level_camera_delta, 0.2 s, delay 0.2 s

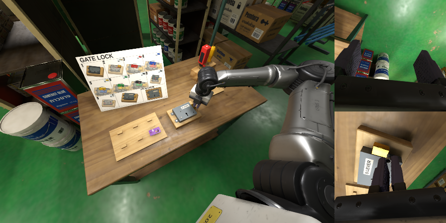R 161 486 350, 0 100 1, 83 0 -55, 8. L -328 137 -487, 0 100 0, -77 0 -64, 94. Base. Head -39 58. Camera 581, 0 85 53, 100 0 0

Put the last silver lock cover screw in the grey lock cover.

R479511467499500500492 L500500500 B500500500
